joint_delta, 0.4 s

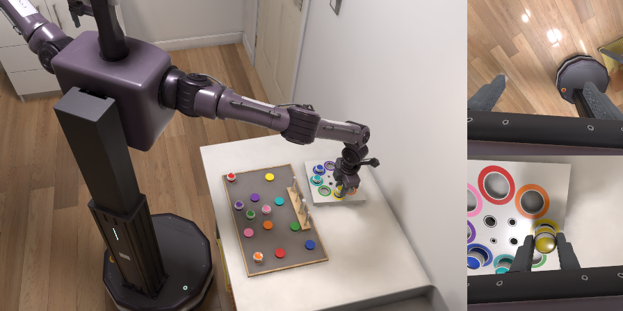R joints 67 88 -107 62 -53 17 -55, 276 -691 62, 0 0 -100, -83 -56 0, 31. L joints -20 124 16 103 -75 29 118, 436 421 342, 0 0 -100, 0 -100 0, 110. Torso joints 818. Base. Camera -688 -643 1302, 59 23 -77, 38 -92 2

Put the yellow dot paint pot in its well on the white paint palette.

R491493495495513505507491 B500500500
